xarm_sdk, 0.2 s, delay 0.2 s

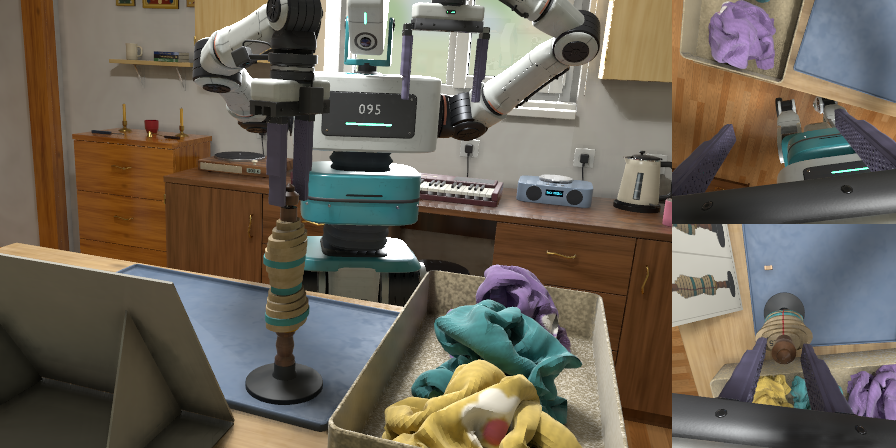R 597 -172 316, 0 -1 -100, -79 61 0, 45. L 280 120 455, 0 0 -100, 0 -100 0, 128. Base. Camera 1515 -181 514, -96 8 -25, 8 100 4
right.set_servo_cartesian([597.0, -172.4, 316.5, -179.8, -0.2, -127.8])
right.set_gripper_position(297)
left.set_servo_cartesian([280.5, 119.9, 454.5, 179.9, 0.1, 0.0])
left.set_gripper_position(850)
base.move(0.0, 0.0, 0.0)

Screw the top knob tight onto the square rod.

right.set_servo_cartesian([598.0, -172.3, 316.4, -179.8, -0.2, -127.3])
right.set_gripper_position(257)
left.set_servo_cartesian([280.5, 120.0, 454.5, 179.9, 0.1, 0.0])
base.move(-0.1, 0.0, 0.0)
